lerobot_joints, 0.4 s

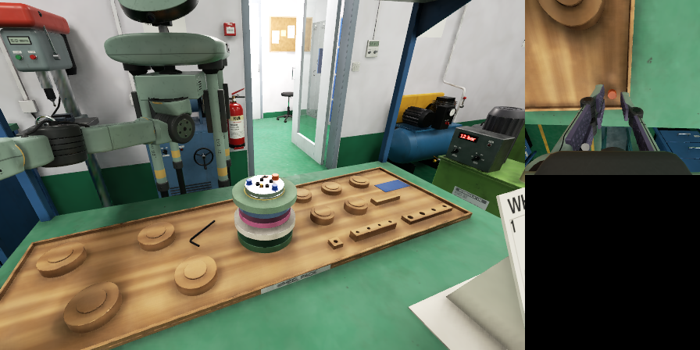R joints 34 97 -84 45 91 -100 -96, 896 -136 49, 0 0 -100, 96 29 0, 26. Torso joints 617. Base. Camera 1096 277 418, -89 4 -45, 6 100 -1
{"j1.pos": 34.2, "j2.pos": 97.2, "j3.pos": -83.6, "j4.pos": 44.9, "j5.pos": 90.9, "j6.pos": -99.5, "j7.pos": -95.7, "grip.pos": 22, "t1.pos": 616.8, "forward.pos": 0.0, "left.pos": 0.0, "turn_left.pos": 0.0}

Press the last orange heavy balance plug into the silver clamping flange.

{"j1.pos": 34.5, "j2.pos": 96.9, "j3.pos": -85.5, "j4.pos": 45.6, "j5.pos": 92.1, "j6.pos": -98.0, "j7.pos": -95.3, "grip.pos": 0, "t1.pos": 617.3, "forward.pos": 0.0, "left.pos": 0.1, "turn_left.pos": 0.0}
